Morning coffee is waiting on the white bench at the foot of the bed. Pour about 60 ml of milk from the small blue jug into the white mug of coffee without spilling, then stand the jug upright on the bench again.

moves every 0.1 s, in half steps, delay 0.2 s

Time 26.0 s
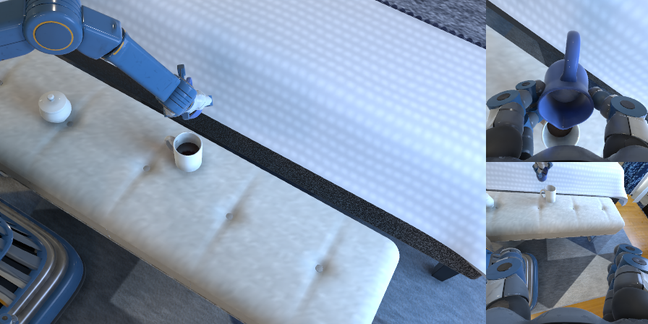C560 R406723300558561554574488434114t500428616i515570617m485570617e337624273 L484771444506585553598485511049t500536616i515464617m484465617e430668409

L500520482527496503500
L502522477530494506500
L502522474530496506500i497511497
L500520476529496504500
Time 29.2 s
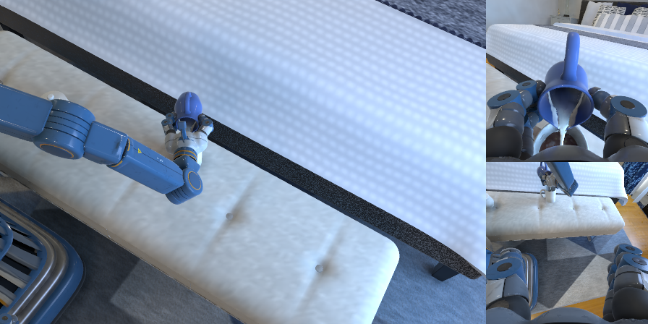C560 R406723300558561554574488434114t500428616i515570617m485570617e337624273 L485774433499520598599484505049t500537616i515465618m484465617e430711381

hold
hold
hold
hold
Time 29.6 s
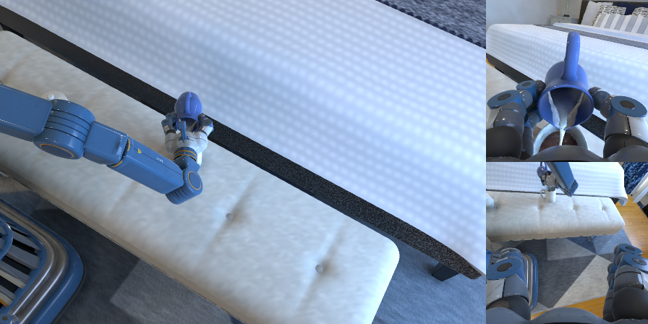C560 R406723300558561554574488434114t500428616i515570617m485570617e337624273 L485774432499520598599484505049t500537616i515465618m484466617e430711381

hold
hold
L500510503497500500500
L499510504490500499500
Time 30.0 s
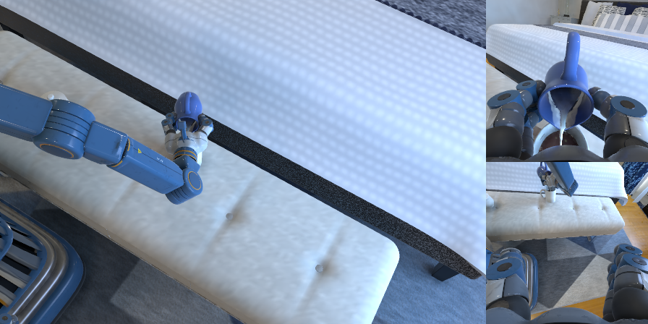C560 R406723300558561554574488434114t500428616i515570617m485570617e337624273 L485774432499520598599484505049t500537616i515465618m484466617e430711381

L500512506482500500500
L500512506474500498500
L499514507470500500500
L499512507467500500500
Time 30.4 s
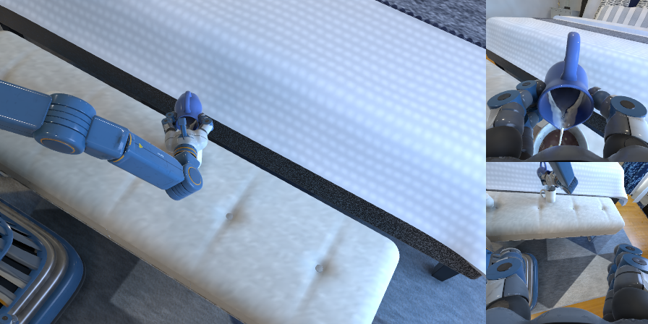C560 R406723300558561554574488434114t500428616i515570617m485570617e337624273 L485775434499530595599484506049t500537616i515465618m484466617e432702382

L499510507469500499500
L499506507474500498500
L499506504482500500500
L499506504489500501500
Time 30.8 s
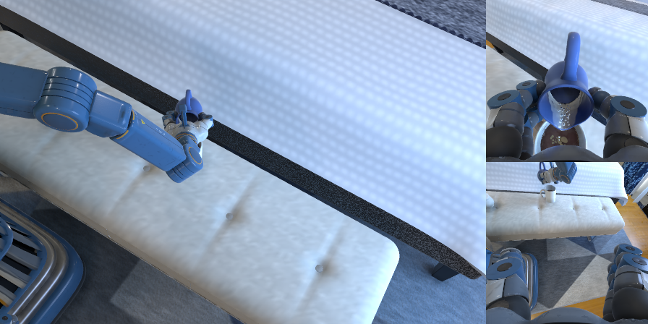C560 R406723300558561554574488434114t500428616i515570617m485570617e337624273 L485775435499552586598486510049t500537616i515465618m484466617e434689388

L500506503490500499500
L500508503490500499500
L499506507490500499500
L498506509489502498500
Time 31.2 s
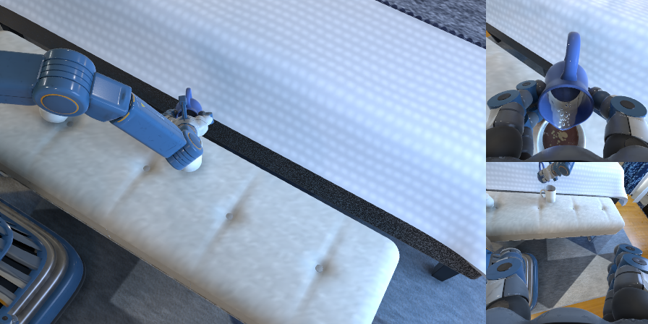C560 R406723300558561554574488434114t500428616i515570617m485570617e337624273 L485775436499560580598486511049t500537616i515465618m484466617e434685391

L498502511486502498500m506510497
L498500514481502497500
L500498518480502495500
L498496523477504495500
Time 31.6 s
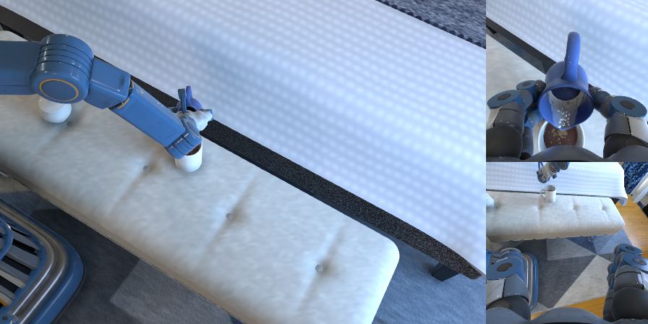C560 R406723300558561554574488434114t500428616i515570617m485570617e337624273 L485774438501568573598486511049t500537616i515465618m484465617e433678396

L498496520474504496500
L498498517474504496500
L499504510479504497500
L499508507484502499500
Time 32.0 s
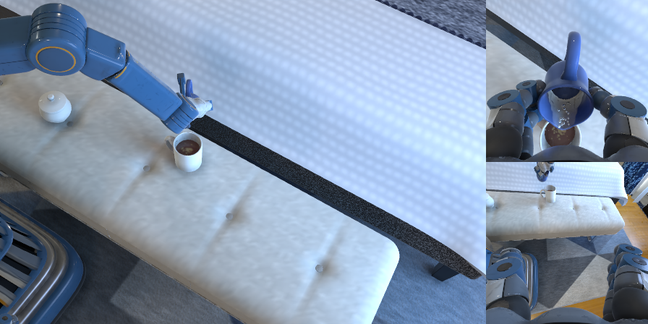C560 R406723300558561554574488434114t500428616i515570617m485570617e337624273 L484771443505581559598485511049t500537616i515465618m485465617e431669406

L500510503
hold
hold
hold
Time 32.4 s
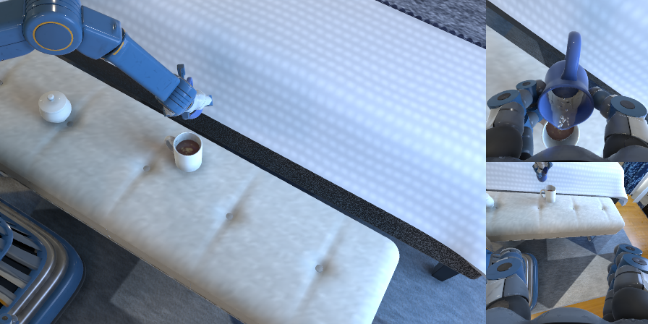C560 R406723300558561554574488434114t500428616i515570617m485570617e337624273 L484771444507586551598486511049t500537616i515465618m485465617e430667410

hold
L499494513497500500500
L500482524490500502500
L501476520480498501500
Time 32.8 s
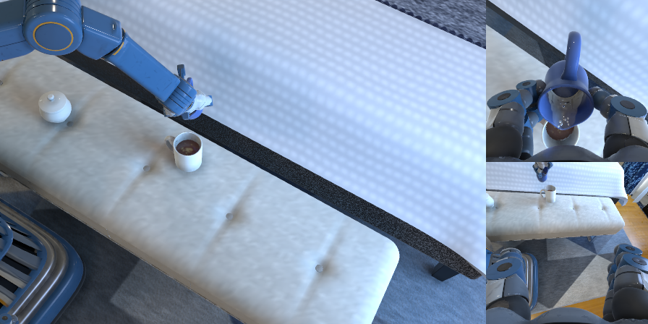C560 R406723300558561554574488434114t500428616i515570617m485570617e337624273 L484771444507586551598486511049t500537616i515465618m485465617e429666412

L504476504472496501500
L506478487468492503500
L507484474468486503500
L510490466469480502500
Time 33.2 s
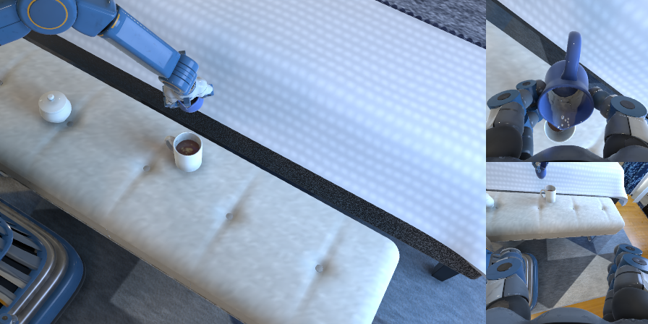C560 R406723300558561554574488434114t500428616i515570617m485570617e337624273 L485763447504593536598490516049t500537616i516465618m485465617e425662422

L509494457472478501500
L509498449473476500500
L510502441473476497500
L511506437473476497500
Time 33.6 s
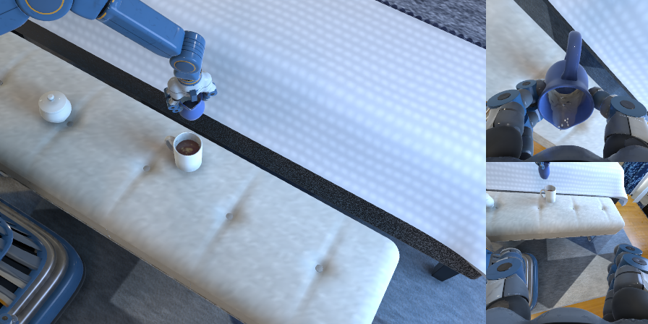C560 R406723300558561554574488434114t500428616i515570617m485570617e337624273 L487759439499599513595497532049t500537616i516465618m485465617e423663426

L511510431474474496500
L511518419481472494500
L514524407488470495500
L513532402496468499500i495510497m504510497
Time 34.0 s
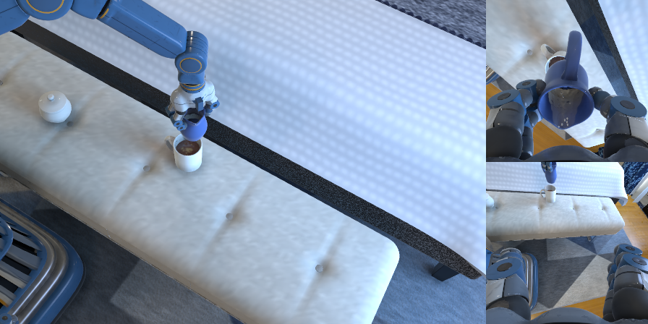C560 R406723300558561554574488434114t500428616i515570617m485570617e337624273 L489759424501600494586502551049t500537616i516465617m485465617e424664426

L513540402503466500500
L512552406506468503500
L512562412504470501500
L510576423503472500500
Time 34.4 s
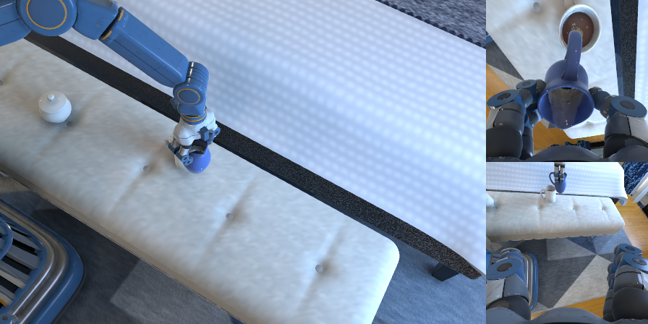C560 R406723300558561554574488434114t500428616i515570617m485570617e337624273 L492765402504600493571502570049t500537616i516465617m485465617e429667412

L509584436500478500500
L506586454500488500500
L503580473500494500500
L501562487
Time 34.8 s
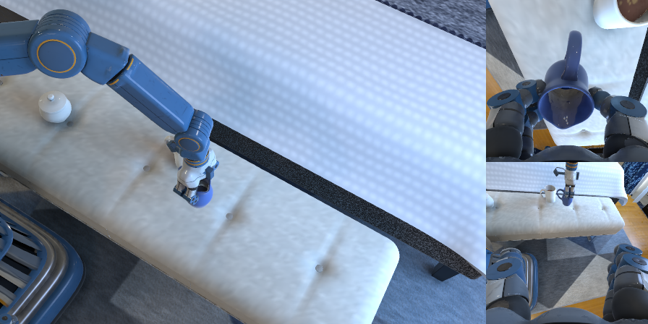C560 R406723300558561554574488434114t500428616i515570617m485570617e337624273 L495781386504600495556502583049t500537616i516465617m485465617e434682400

L500544497
L500526500
L499514501
hold
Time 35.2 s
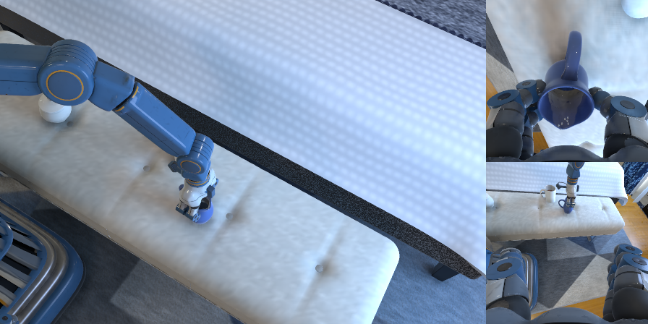C560 R406723300558561554574488434114t500428616i515570617m485570617e337624273 L495791383504600495555502583049t500537616i516465617m485465617e434690398

hold
R500512500 L500500500
hold
hold
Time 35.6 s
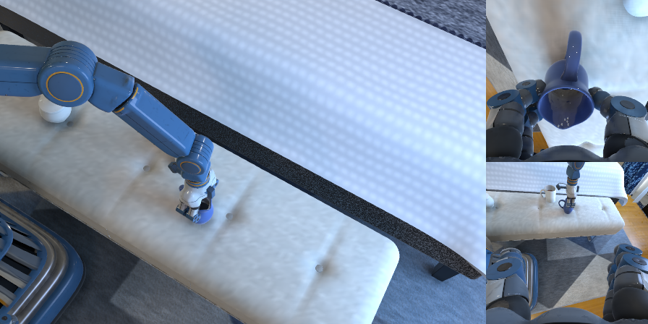C560 R406723300558561554574488434114t500428616i515570617m485570617e338624273 L495791383504600495555502583049t500537616i516465617m485465617e434689398

hold
hold
L500510500t500491498i498507498m502507498
Lt500497500i499502500m501502500
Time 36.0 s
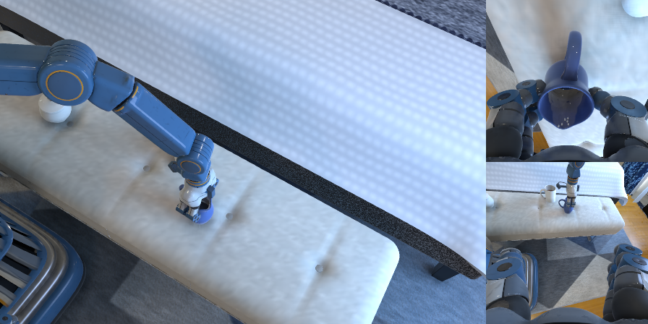C560 R406724300558561554574488434114t500428616i515570617m485570617e338624273 L495790383504600495555502583049t500537616i516465617m485465617e434689398

Lt500501500i500499500m500499500
Lt500501500i500499500m500499500
Lt500502500i500498500m500498500
Lt500502500i500498500m500498500
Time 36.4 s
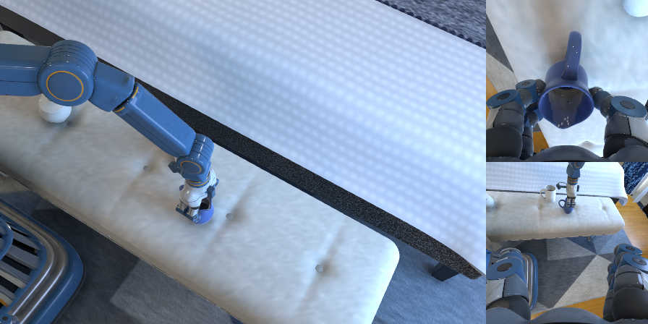C560 R406723300558561554574488434114t500428616i515570617m485570617e338624273 L495790383504600495555502583052t500538616i516464618m485464617e434689398

Lt500506500i499494500m501494500
Lt500511500i499489500m501487500
Lt500515499i499484499m501481499
Lt500516500i500484500m500483500
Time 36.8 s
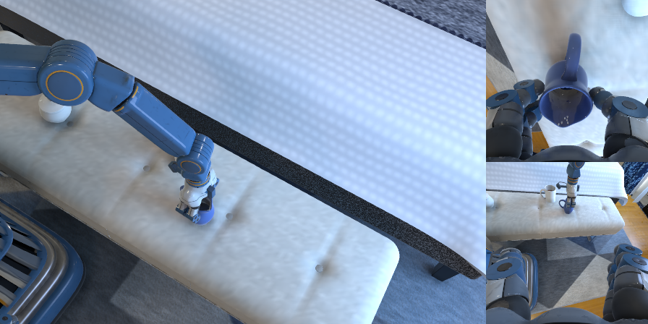C560 R406723300558561554574488434114t500428616i515570617m485570617e338624273 L495790383504600495555502583060t500542616i516460618m485460617e434689398

Lm500489500
Lt500506500
hold
hold
